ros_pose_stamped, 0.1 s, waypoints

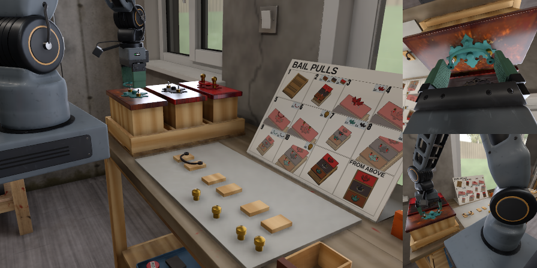R 383 181 192, 0 0 -100, 12 99 0, 89. Base. Camera -81 -795 376, 56 76 -32, 80 -60 0
pose: {position: {x: 0.3826, y: 0.1813, z: 0.1919}, orientation: {x: 0.062, y: 0.998, z: 0.002, w: 0.000}}
gripper: {position: 0.0885}
base: {forward: 0.0000, left: 0.0000, turn_left: 0.000}

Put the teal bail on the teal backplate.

pose: {position: {x: 0.3829, y: 0.1816, z: 0.1856}, orientation: {x: 0.057, y: 0.998, z: 0.000, w: 0.000}}
gripper: {position: 0.0785}
